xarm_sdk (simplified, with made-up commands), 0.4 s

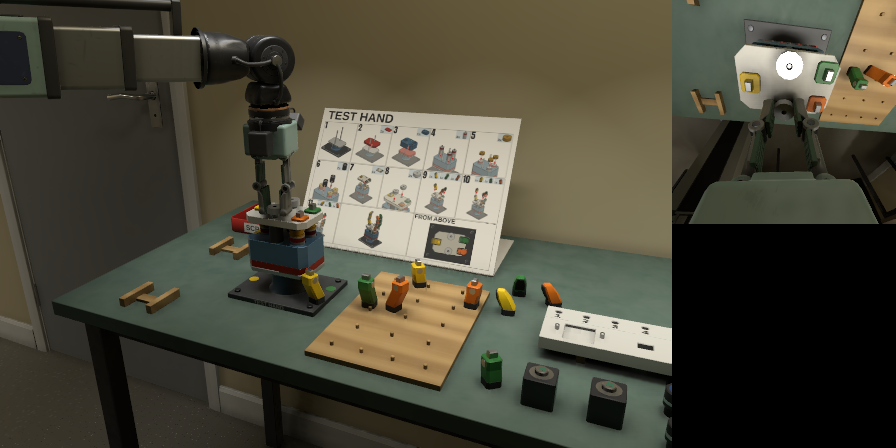R 545 -341 169, 0 0 -100, 17 -99 0, 24. Base. Camera -176 -850 456, 82 45 -35, 47 -88 -2
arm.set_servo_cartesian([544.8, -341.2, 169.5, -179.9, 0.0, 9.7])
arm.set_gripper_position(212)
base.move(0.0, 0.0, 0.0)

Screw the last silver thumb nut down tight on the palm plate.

arm.set_servo_cartesian([544.0, -343.9, 169.4, -180.3, -0.3, -49.1])
arm.set_gripper_position(12)
base.move(0.0, 0.1, 0.0)
